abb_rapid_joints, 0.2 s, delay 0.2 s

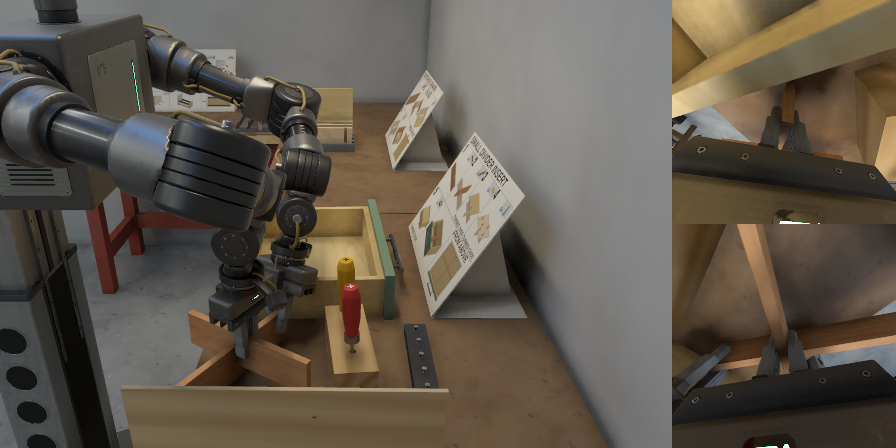R joints 89 35 -119 128 -65 -17 30, 370 -237 889, -2 2 -100, -51 -86 -1, 12. L joints 74 -8 -101 77 -63 -1 52, 405 -131 860, -18 -28 -94, 85 -53 -1, 12. Torso joints 804. Base. Camera 530 -995 1469, -1 91 -42, 100 2 0
T_ROB_R: MoveAbsJ [89.3,34.8,-119.3,128.0,-65.1,-17.3,30.0], vmax, fine, tool0;
T_ROB_R: g_MoveTo 11.7;
T_ROB_L: MoveAbsJ [74.0,-8.3,-100.7,77.4,-62.8,-1.3,52.0], vmax, fine, tool0;
T_ROB_L: g_MoveTo 11.8;
Set_torso [803.9];
Set_base [0.0,0.0,0.0];

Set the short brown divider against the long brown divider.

T_ROB_R: MoveAbsJ [88.7,34.0,-119.7,128.4,-65.5,-19.2,31.2], vmax, fine, tool0;
T_ROB_R: g_MoveTo 0.0;
T_ROB_L: MoveAbsJ [73.7,-8.1,-100.5,77.5,-62.4,-2.1,52.9], vmax, fine, tool0;
T_ROB_L: g_MoveTo 0.0;
